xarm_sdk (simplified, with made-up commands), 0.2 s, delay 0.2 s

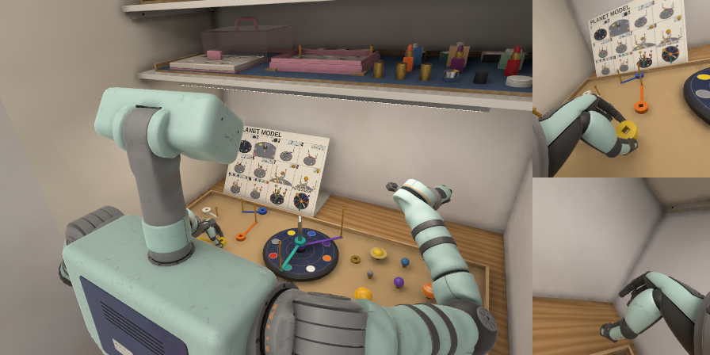R 669 -295 202, 52 6 -85, 71 -58 40, 35, tips 13 6 104, 13 71 105, 5 37 62. L 393 270 57, 27 -37 -89, -81 -59 0, 17, tips 12 -18 104, 14 -59 105, 5 -37 54. Base. Camera -220 -345 737, 72 50 -48, 54 -84 -6
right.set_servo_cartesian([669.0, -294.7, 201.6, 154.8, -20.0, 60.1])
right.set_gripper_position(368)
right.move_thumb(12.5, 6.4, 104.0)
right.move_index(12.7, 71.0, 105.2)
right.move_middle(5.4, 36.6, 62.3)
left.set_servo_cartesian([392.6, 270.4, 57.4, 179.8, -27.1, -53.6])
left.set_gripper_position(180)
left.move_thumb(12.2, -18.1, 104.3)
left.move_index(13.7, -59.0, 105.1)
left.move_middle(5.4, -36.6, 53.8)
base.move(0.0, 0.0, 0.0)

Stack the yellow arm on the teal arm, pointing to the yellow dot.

right.set_servo_cartesian([669.9, -294.8, 201.1, 154.9, -20.0, 60.1])
right.set_gripper_position(370)
right.move_thumb(12.7, 5.8, 104.2)
right.move_index(12.7, 71.9, 105.1)
right.move_middle(5.4, 36.6, 61.9)
left.set_servo_cartesian([430.7, 241.1, 116.2, 179.4, -26.5, -62.0])
left.set_gripper_position(24)
left.move_thumb(16.6, -51.4, 91.3)
left.move_index(17.8, -26.8, 91.0)
left.move_middle(5.4, -37.5, 52.5)
base.move(0.1, 0.2, 0.0)
